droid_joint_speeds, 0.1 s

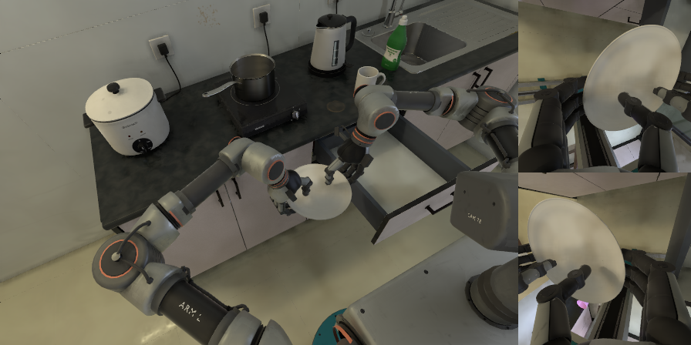R joints 83 41 -75 111 -83 81 -20, 454 -80 923, 0 37 -93, 0 -93 -37, 41, tips 0 -30 145, 23 29 147, 0 29 146, -23 28 147. L joints 94 39 -89 110 -78 71 -20, 454 60 923, 0 -38 -93, 0 -93 38, 40, tips 0 30 145, 23 -28 146, 0 -28 147, -23 -28 147. Torso joints 575. Base. Camera 96 289 1605, 58 -20 -79, -44 -89 -9

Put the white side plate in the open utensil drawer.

[0.02, 0.00, 0.01, 0.07, -0.01, 0.00, 0.07, 0.71, 0.000, 0.000, 0.000, 0.000, 0.000, 0.000, 0.000, 0.000, 0.000, 0.000, 0.000, 0.000, 0.02, 0.03, 0.01, 0.08, -0.01, -0.01, 0.05, 0.71, 0.000, 0.000, 0.000, 0.000, 0.000, 0.000, 0.000, 0.000, 0.000, 0.000, 0.000, 0.000, 0.000, -0.007, -0.030, 0.00]
